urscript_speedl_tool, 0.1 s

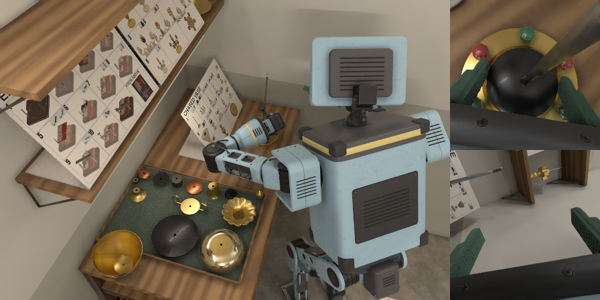R 355 933 1246, -87 -34 37, 31 -94 -13, 110. L 165 1238 1261, -18 78 60, 96 0 29, 87. Base. Camera 1274, -1 74 67, 100 1 0

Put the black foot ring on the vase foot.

speedl(in_tool([0.000, 0.000, 0.000, 0.00, 0.00, 0.00]), a=5) # right
rq_move(1) # right
speedl(in_tool([0.000, 0.000, 0.000, 0.00, 0.00, 0.00]), a=5) # left
rq_move(21) # left
set_base([0.000, 0.000, 0.00])
